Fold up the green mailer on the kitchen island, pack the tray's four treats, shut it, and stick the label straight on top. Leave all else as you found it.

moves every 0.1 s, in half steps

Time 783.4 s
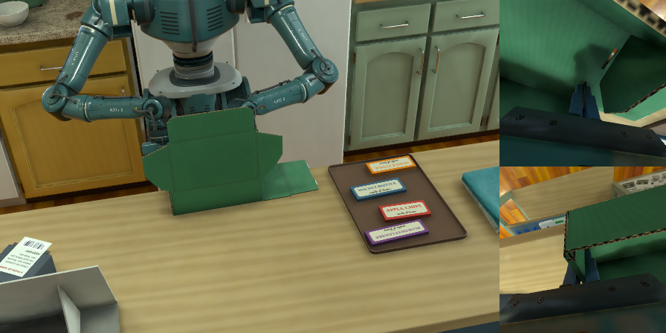C536 R435761587509590457598500519009e360718635 L492766591511595471592502540003e542717657

R504564504
R504560504
hold
hold
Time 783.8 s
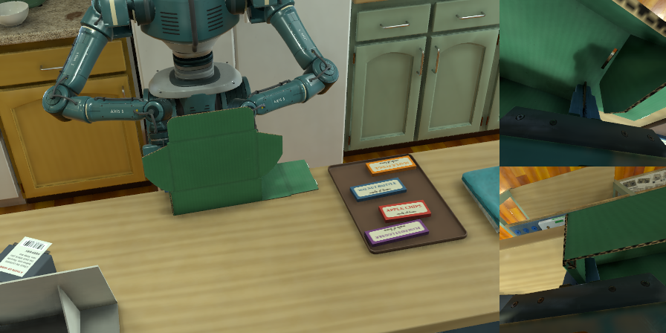C536 R435763587508589456598500519009e360719635 L492766591511595471592502540003e542718657

R504540504 L498514500502500502540
R504528504 L498514500502500502540
R504526504 L498514500502502502540
L504508502502500502540
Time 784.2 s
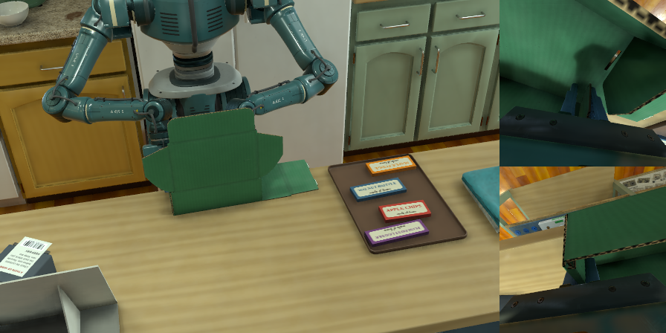C536 R435763587508589456598500519009e360719635 L490766591510595471592503539020e542718657

L506480512502498500537
L501442522
L498410540498502506500
L508406560494506512500
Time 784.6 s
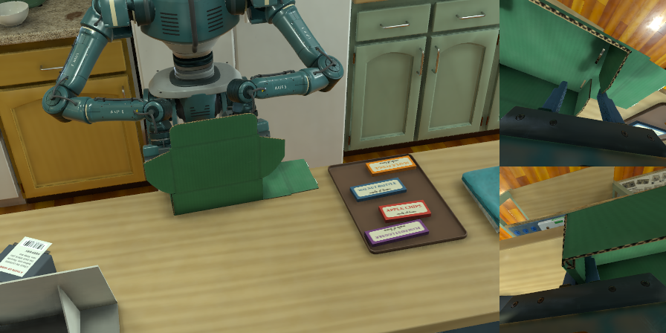C536 R436763587509590457598499520010e360719635 L491752598507595469592506539057e545716658

L529442581483510525500e593488582
R500524504504504502500 L548484594475514537500e623486643
L554508592472514539500e623468675
L549514580475514537500
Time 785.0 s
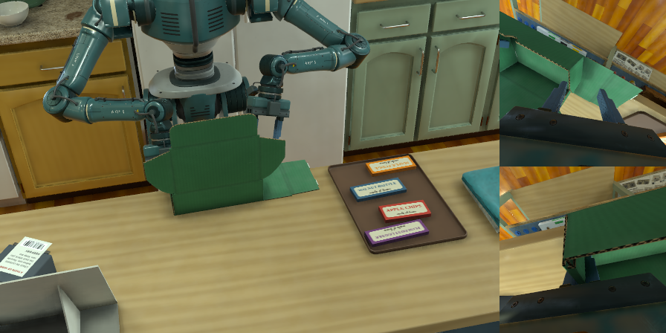C536 R436763587508590457598500519009e360719635 L499747615484588455591531528057e568711684

L543522570477510537500
L540538554476502539500
L537554537478496543500
L533560527480494543500
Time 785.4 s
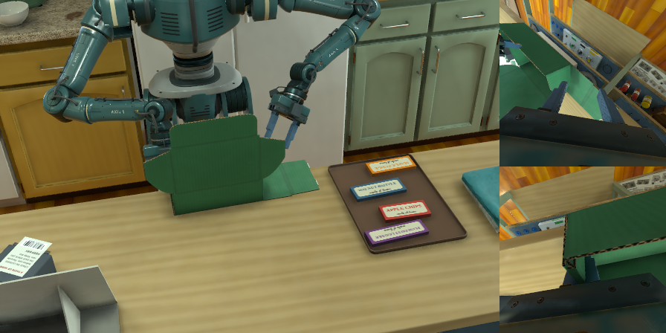C536 R436763587508590457598500519009e360719635 L509756629458568440576563517057e579694712

R500524504 L527560517480494539500
L524562511485492537500
L526566507486490540500
L538580505482488545500
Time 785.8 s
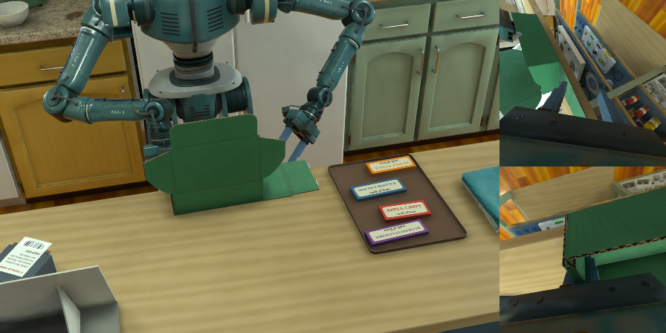C536 R436763587508590457598500519009e360719635 L515770631445545429553584512057e576699722

L546590502480486549500e445600530
L537570479484488539500
L522536451491492522500
L513508434496496508500
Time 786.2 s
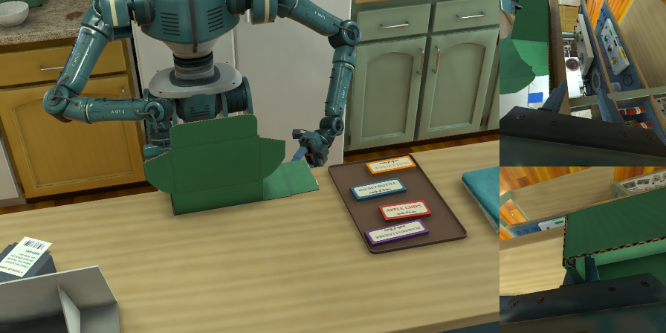C536 R436763587508590457598500519009e360719635 L522782627442524422531595506057e567717723

L508498436
L508484458502500494500
L507468484502500488500
L506454496503500484500
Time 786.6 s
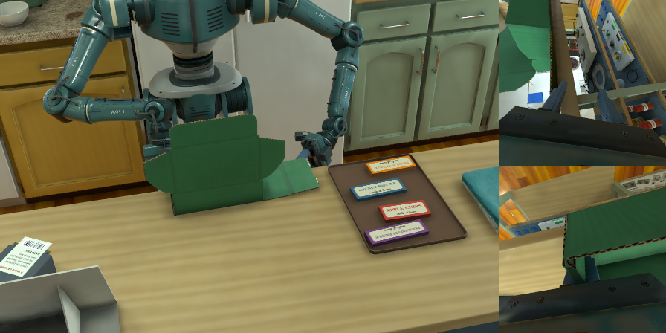C536 R436763587508590457598500519009e360719635 L523778619443526422534594506057e569716718

L506446496505500480500
L500438494505500474500
L492430494505500470500
L482426493507500466500
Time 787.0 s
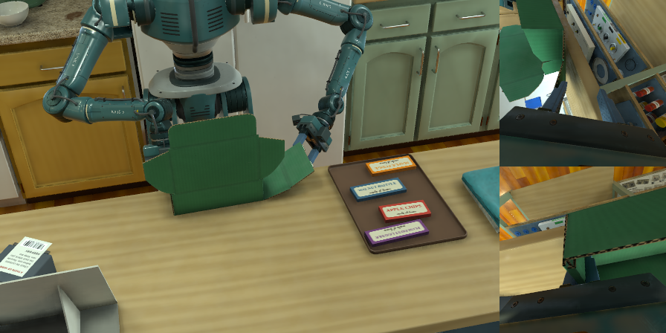C536 R436763587509590457598500519009e360719635 L523765618449538423551586509057e575704719

L474428491507500464500
L472440491507504468500
L476456493511506472500
L478464495513508472500e507476468
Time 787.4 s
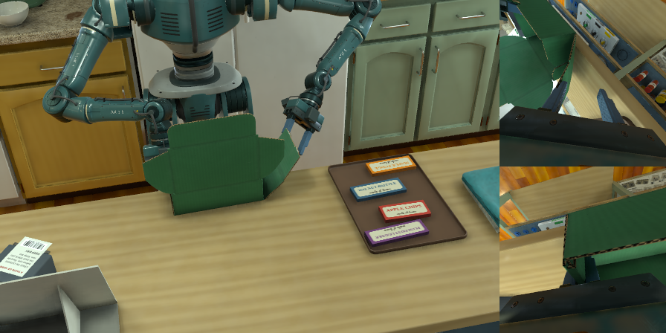C536 R436763587509590457598499519009e360719635 L517751617460557428572568514057e580691713

L470464493515508469500
L456462492519510465500
L450464490523510463500
L452470488525510463500
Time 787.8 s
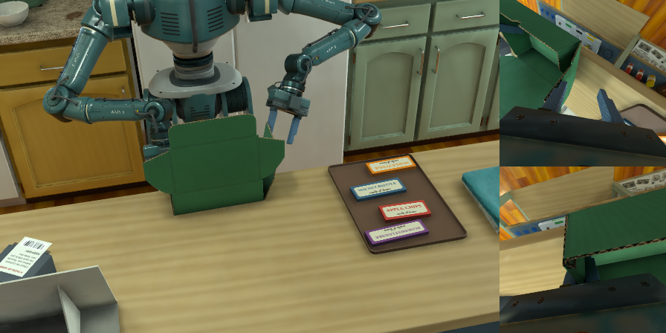C536 R436763587508590457598500519009e360719635 L508743615473576441588544517057e579696702

L456480486521508469500
L455488484519506479500
L459492484514502489500
L465494483508500498500
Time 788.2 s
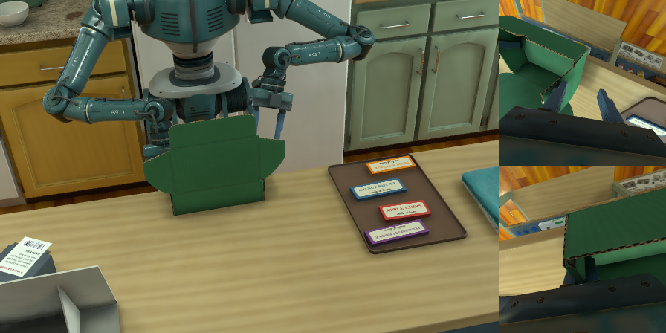C536 R436763587508590457598500518009e360719635 L499740613482586452594529517057e571704683

L469500481504500504500
L471506475502502506500
L469512469502502506500
L471518467
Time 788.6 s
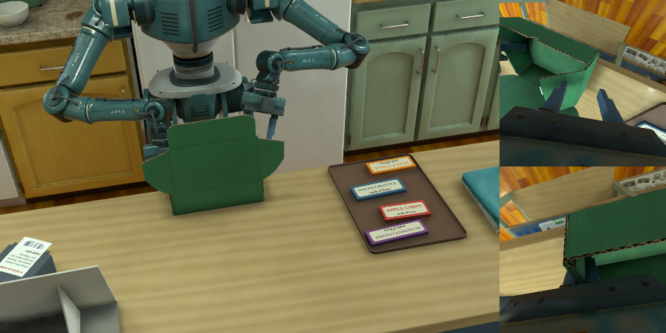C536 R436763587508590457598500518009e360719635 L493741608478586454593532516057e567708676

L477524465
L483528465
L489532470500498498500
L495528476500498496500
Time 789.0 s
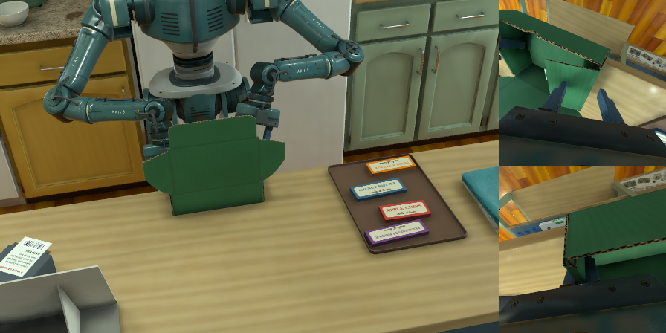C536 R436763587508590457598500518009e360719635 L490746602479586454593532517057e562711672

L495524480500498490500
L495524482503498482500
L495526484505500476500
L499528484505500474500e469498463
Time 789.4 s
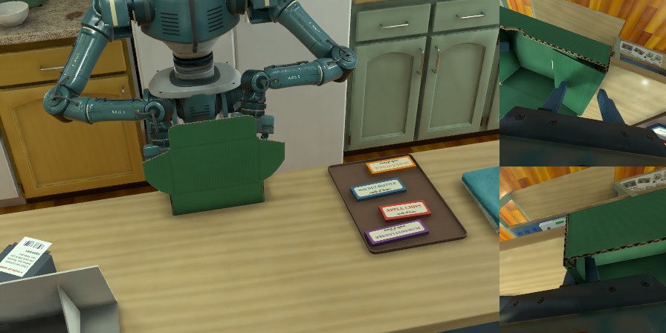C536 R436763587508590457598500517009e360719635 L489751599491589456597519517057e556713666

L500530488505498474500
L502528490505498476500
L504526492505500480500
L506522494503500484500
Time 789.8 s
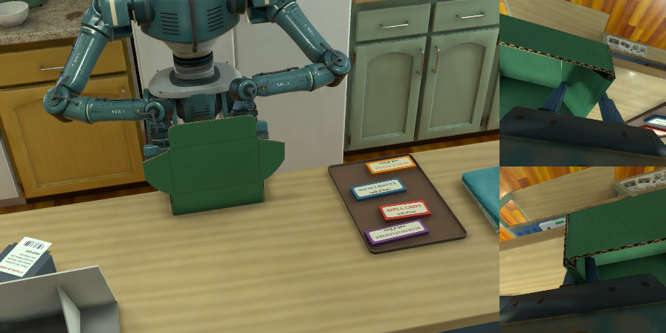C536 R436763587508590457598500518009e360719635 L489756598505591459598503518057e551713660

L506516496
L502508498500500496500
L502504498
hold
hold
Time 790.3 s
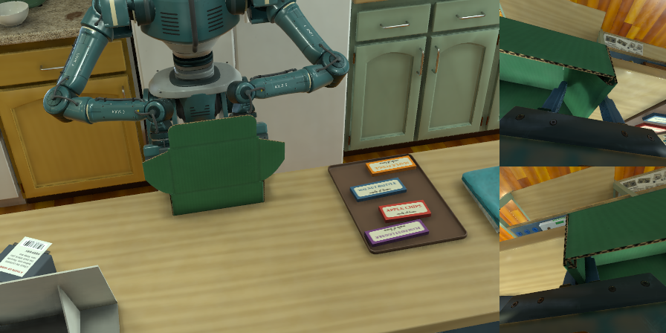C536 R436763587508590457598500518009e360719635 L490757598508591459598500518057e550713659

L502504498502500500460
L508506500502500500460
L514510501500500500460
L516512501500500500462
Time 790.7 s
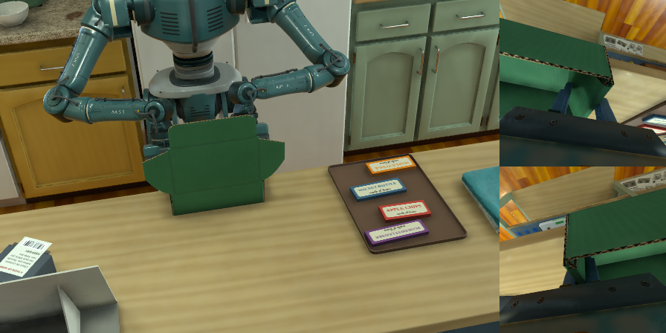C536 R436763587508590457598500518009e360719635 L491758598507591459598500518035e551713661

L514512501
L508510500
L504512498
L502514498
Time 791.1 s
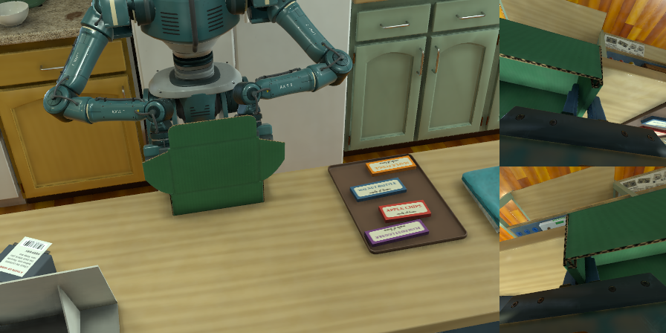C536 R436763587508590457598500518009e360719635 L492759598505591459598502518015e552713662

L502516498
L500518498
L496520498
L496524498
